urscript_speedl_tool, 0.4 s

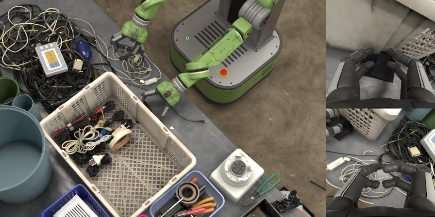R -135 1701 971, -44 74 -51, -90 -33 29, 0, tips 0 0 147, 18 11 108, -18 11 108, -18 -11 108. L -50 1760 771, -77 42 -48, -62 -32 71, 30, tips 18 23 147, 18 -23 147, -18 -23 146, -18 23 146. Camera 1795, 1 91 41, 100 -1 0

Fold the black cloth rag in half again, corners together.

speedl(in_tool([0.000, 0.000, 0.000, 0.00, 0.00, 0.00]), a=5) # right
rq_move(255) # right
set_thumb([0.000, 0.000, 0.000]) # right
set_index([0.000, 0.000, 0.000]) # right
set_middle([0.000, 0.000, 0.000]) # right
set_ring([0.000, 0.000, 0.000]) # right
speedl(in_tool([-0.002, -0.001, 0.003, 0.00, 0.00, 0.00]), a=5) # left
rq_move(196) # left
set_thumb([0.000, 0.000, 0.000]) # left
set_index([0.000, 0.003, -0.003]) # left
set_middle([0.000, 0.000, 0.000]) # left
set_ring([0.000, 0.000, 0.000]) # left
